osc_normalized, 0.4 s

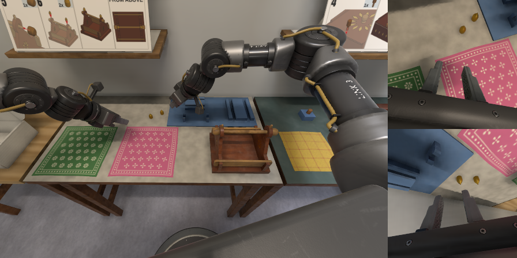R 640 -80 111, 50 34 -80, -57 83 0, 34. L 612 149 97, 40 -41 -82, -71 -70 0, 35. Base. Head -15 50. Camera 125 -20 547, 62 -17 -77, -26 -97 0

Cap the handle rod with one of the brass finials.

[0.127, 0.176, -0.192, -0.015, 0.030, -0.065, 0.38, 0.000, 0.000, 0.000, 0.000, 0.000, 0.000, 0.36, 0.000, 0.000, 0.000, 0.000, 0.000]
